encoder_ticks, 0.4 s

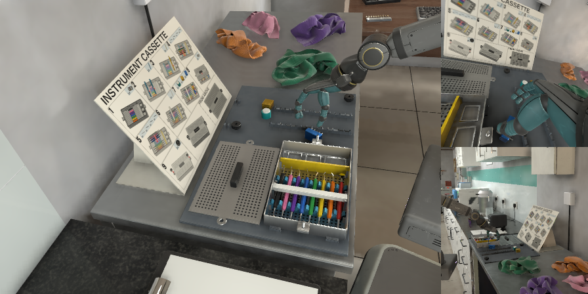R joints -17 -10 -7 128 7 24 28, 446 107 85, 3 41 -91, 96 -26 -9, 51, tips 13 7 105, 18 71 106, 3 71 105. Torso joints 480. Base. Camera 189 779 642, 48 -57 -67, -82 -56 -11
1850,1933,1963,3502,2126,2318,2372,51,13,7,105,18,71,106,3,71,105,480,0,0,2048

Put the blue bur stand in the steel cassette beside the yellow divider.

1743,1895,1815,3579,2340,2238,2127,52,13,8,105,18,71,106,3,71,105,480,0,0,2048
